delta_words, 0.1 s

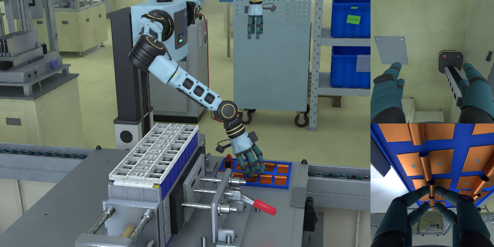R 207 701 1533, 44 88 -16, 33 0 94, 10, tips 19 -13 131, 19 13 131, -19 12 131, -19 -13 131. L 304 397 2350, 0 100 0, -25 0 -97, 112, tips 19 66 131, 19 -66 131, -19 -66 131, -19 66 131. Base. Camera 734, -1 33 94, 100 3 0

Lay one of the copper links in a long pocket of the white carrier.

R close 1t500499500i500501500m500495500r500505500 L tipaway 0 B500500500
